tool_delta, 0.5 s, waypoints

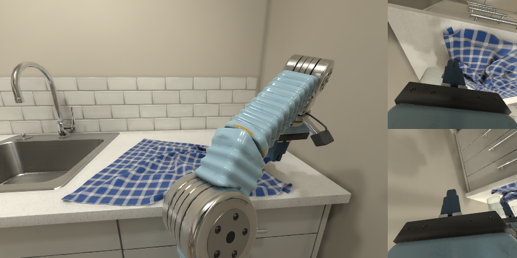R 322 213 76, 32 77 56, -87 0 49, 0. L 225 204 423, 3 94 35, -100 5 -6, 2. Camera 1204, 0 29 96, 100 0 0

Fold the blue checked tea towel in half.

R499500499499499500501 L521498516490500487498
